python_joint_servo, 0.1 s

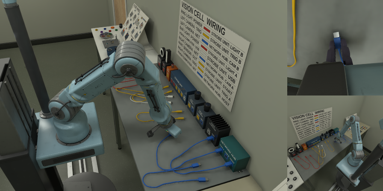R joints 37 44 23 125 16 -4 -59, 514 -104 16, 34 14 -93, 37 -93 0, 14. Torso joints 512. Base. Camera 164 -847 863, 22 76 -61, 96 -29 -1
arm.servo_j([0.644, 0.771, 0.404, 2.186, 0.287, -0.064, -1.025])
arm.gripper.move(0.014)
torso.move(0.512)
base.move(0.000, 0.000, 0.000)

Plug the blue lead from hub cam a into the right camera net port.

arm.servo_j([0.635, 0.757, 0.398, 2.177, 0.286, -0.041, -1.025])
arm.gripper.move(0.000)
